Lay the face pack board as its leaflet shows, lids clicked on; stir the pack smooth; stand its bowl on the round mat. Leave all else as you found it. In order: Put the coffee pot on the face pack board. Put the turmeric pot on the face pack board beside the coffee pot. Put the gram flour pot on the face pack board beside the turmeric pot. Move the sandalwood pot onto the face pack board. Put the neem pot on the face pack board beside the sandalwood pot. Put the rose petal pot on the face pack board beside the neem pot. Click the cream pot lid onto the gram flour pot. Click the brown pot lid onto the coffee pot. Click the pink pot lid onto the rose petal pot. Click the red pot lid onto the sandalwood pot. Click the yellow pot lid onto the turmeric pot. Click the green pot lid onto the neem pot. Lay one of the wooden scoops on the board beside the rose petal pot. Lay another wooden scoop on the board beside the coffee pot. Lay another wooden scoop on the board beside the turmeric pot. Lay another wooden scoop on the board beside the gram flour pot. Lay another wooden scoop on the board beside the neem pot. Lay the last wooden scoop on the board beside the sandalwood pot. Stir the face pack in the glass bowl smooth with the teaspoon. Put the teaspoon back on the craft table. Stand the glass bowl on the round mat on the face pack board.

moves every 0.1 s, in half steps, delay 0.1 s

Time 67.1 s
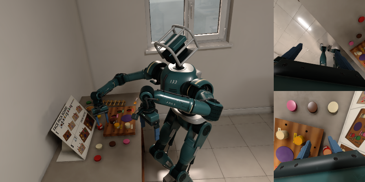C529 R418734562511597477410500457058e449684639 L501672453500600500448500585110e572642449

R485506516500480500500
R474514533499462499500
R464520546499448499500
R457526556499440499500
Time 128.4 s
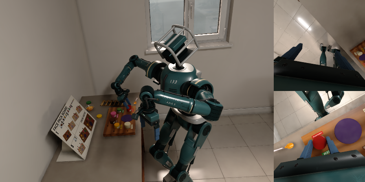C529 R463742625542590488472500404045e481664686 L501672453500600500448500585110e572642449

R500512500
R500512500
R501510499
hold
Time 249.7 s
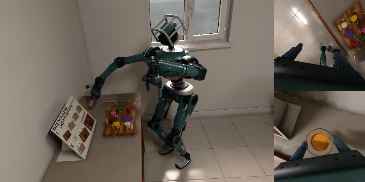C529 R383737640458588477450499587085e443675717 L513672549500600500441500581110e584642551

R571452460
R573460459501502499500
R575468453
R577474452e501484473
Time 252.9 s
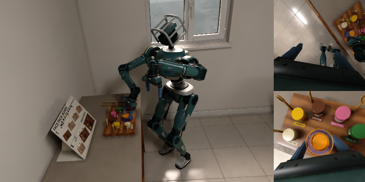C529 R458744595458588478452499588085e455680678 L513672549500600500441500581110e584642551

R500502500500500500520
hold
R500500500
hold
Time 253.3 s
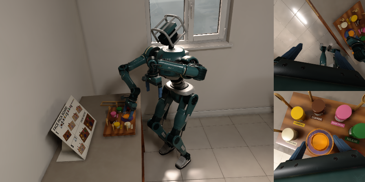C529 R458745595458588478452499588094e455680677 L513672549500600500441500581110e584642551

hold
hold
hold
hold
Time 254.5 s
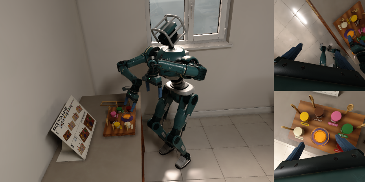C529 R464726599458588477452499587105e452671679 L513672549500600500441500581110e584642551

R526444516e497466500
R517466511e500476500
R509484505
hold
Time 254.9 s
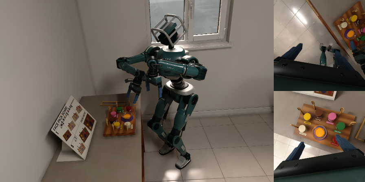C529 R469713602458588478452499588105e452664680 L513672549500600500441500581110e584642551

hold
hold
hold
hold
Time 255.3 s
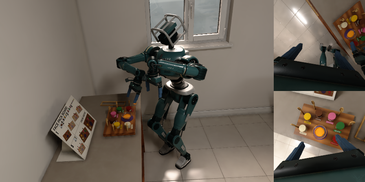C529 R470713603458588478452499588105e452664679 L513672549500600500441500581110e584642551

hold
hold
hold
hold
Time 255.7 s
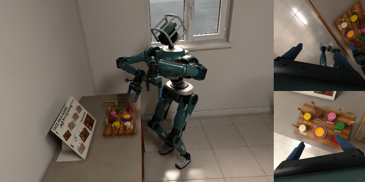C529 R470713603458588478452499588105e452664679 L513672549500600500441500581110e584642551

hold
hold
hold
hold
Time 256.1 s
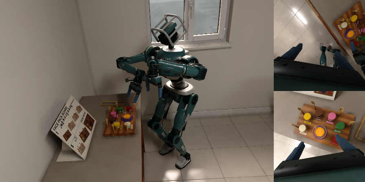C529 R470713603458588478452499588105e452664679 L513672549500600500441500581110e584642551

hold
hold
hold
hold
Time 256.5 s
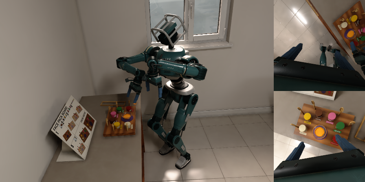C529 R470713603458588478452499588105e452664679 L513672549500600500441500581110e584642551

done
